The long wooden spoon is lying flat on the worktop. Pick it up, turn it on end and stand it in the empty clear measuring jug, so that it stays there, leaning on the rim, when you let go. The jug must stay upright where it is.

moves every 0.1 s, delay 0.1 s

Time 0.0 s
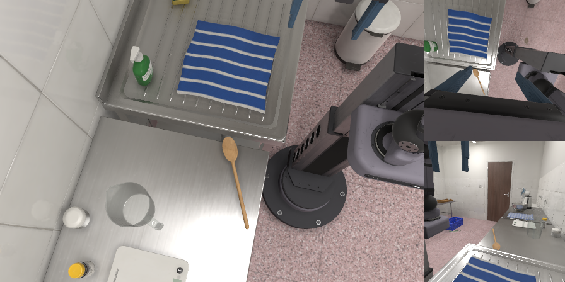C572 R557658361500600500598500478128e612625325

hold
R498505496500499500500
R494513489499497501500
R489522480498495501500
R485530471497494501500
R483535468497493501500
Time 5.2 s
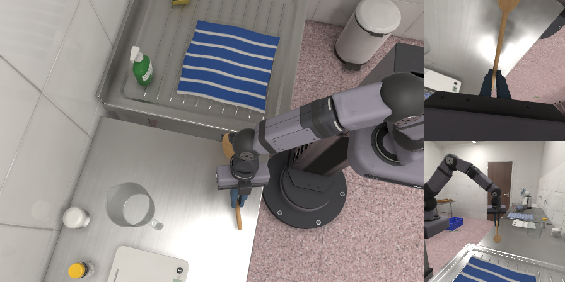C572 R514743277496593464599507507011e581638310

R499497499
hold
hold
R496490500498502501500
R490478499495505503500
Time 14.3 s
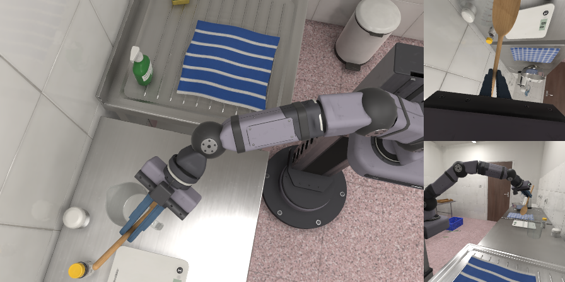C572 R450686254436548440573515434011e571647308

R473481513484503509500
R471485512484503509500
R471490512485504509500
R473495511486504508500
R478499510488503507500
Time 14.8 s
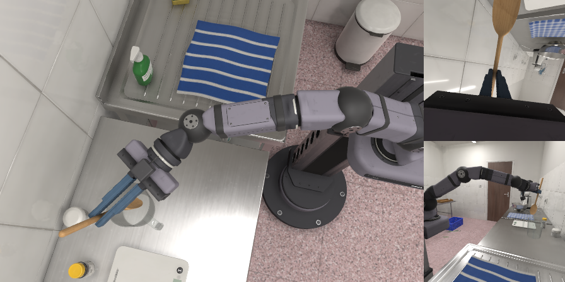C572 R435678261427519435567507426011e564655312

R485503507492502505500
R492503504495502503500
hold
hold
hold
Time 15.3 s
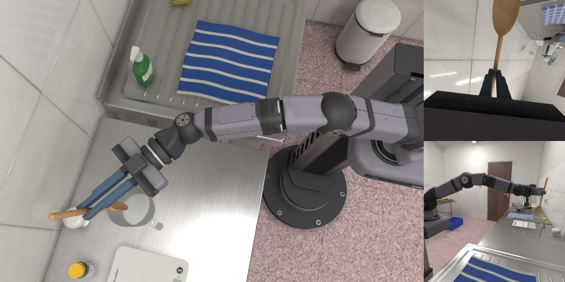C572 R429679264424507436564503424011e559663313

R500511501
R501524502502500499500
R502537503503500497500
R503544503504500496500
R502549502505500496500
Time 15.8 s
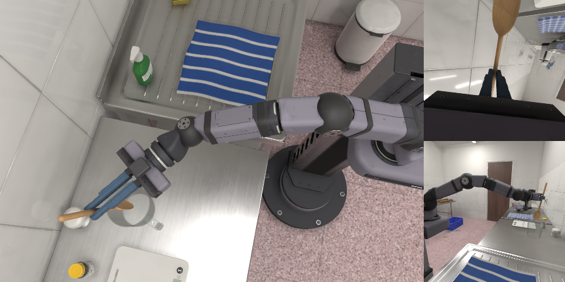C572 R430691265424511436565503424011e558664314

R502550501505500495500
R501547500505500494500
R501542500506500494500
R500534500506500495500
R500527500504500496500
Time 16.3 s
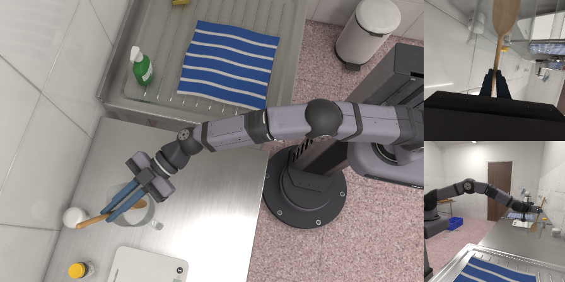C572 R431716265426525438565505424011e555671313

R499520501503500497500
R499512500502500498500
R500505500
hold
R500500500
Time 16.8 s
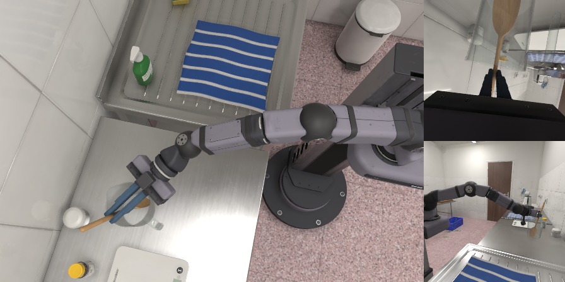C572 R430723265427530439565505424011e554675313

hold
R500500500500500500517
hold
hold
hold
R501500501
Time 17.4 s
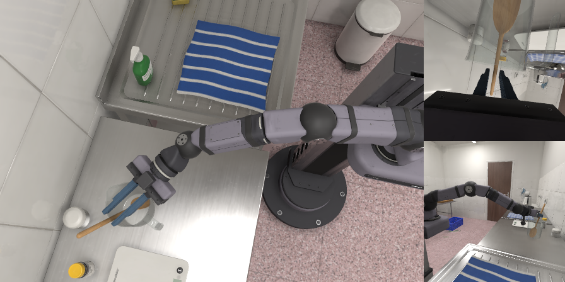C572 R430723265427530439565505424028e554675313

R508496506
R516490512
R524483519
R530479524
R531474525
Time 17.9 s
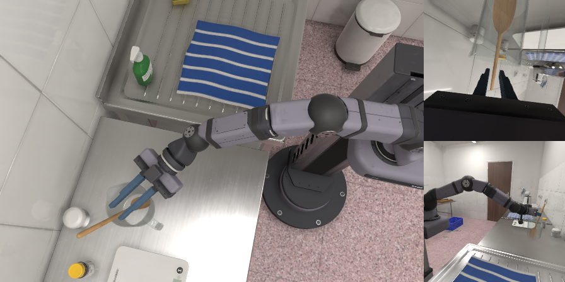C572 R437719270426530439565506424028e558665315

R528471524501499500522
R521475518
R514483512
R506492506
hold
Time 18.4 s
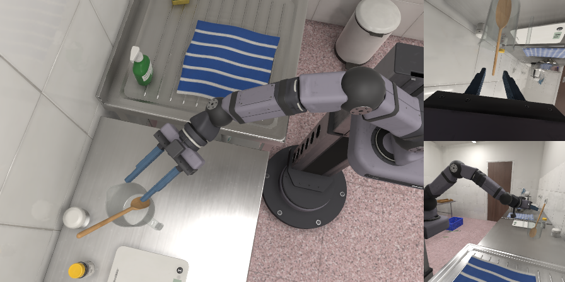C572 R450706281427530439565506425050e569649320

R500500500
hold
hold
hold
hold
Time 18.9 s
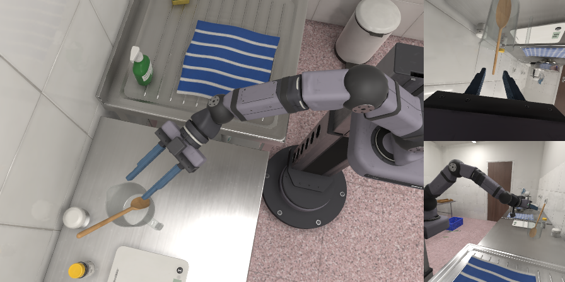C572 R450706282427530439566506425050e569648320

hold
hold
hold
hold
hold
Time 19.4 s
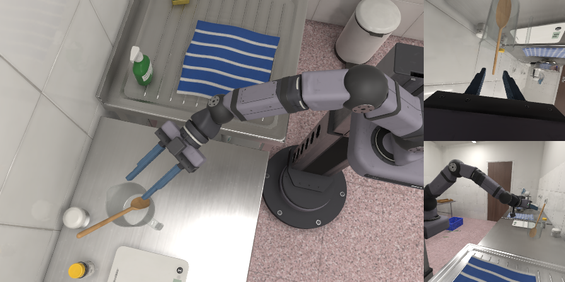C572 R450706282427530439566506425050e569648320

done
